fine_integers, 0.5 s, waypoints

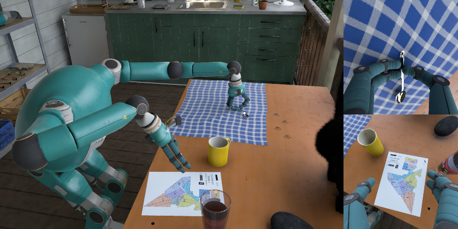R 550 -247 170, 47 24 -85, 43 -90 -1, 112, tips 0 -65 145, 12 64 146, -12 64 146. L 725 400 2, 18 4 -98, 88 43 18, 1, tips 0 12 130, 12 -8 130, -12 -6 130. Camera 736 -1013 783, -22 83 -50, 97 24 -4
55019,-24714,16993,-28286,-6346,-8059,11191,0,-6508,14533,1151,6394,14646,-1152,6393,14646,72489,40044,191,15963,25492,1932,139,0,1156,12999,1151,-790,13019,-1152,-596,13032

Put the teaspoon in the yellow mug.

55055,-24673,16972,-28289,-6348,-8052,11239,0,-6562,14547,1151,6403,14637,-1152,6402,14637,72551,40028,2512,16080,25675,1651,47,0,746,12761,1152,-495,12964,-1151,-380,12918
